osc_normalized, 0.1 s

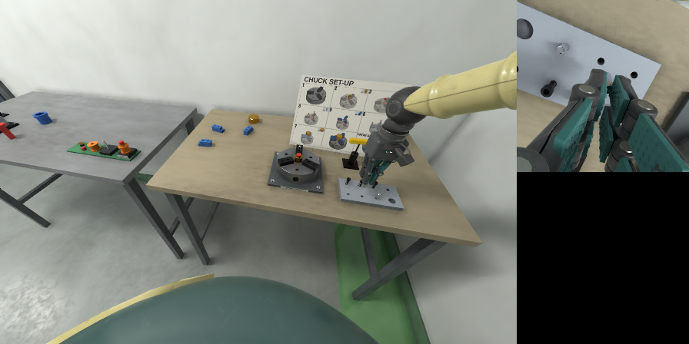R 659 97 98, 0 0 -100, -61 79 0, 7. Base. Head 44 44. Camera 110 56 523, 52 50 -69, 69 -72 0

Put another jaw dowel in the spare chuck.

[-0.037, 0.103, 0.097, 0.003, -0.004, 0.023, 1.00, 0.000, 0.000, 0.000, 0.000, 0.000]
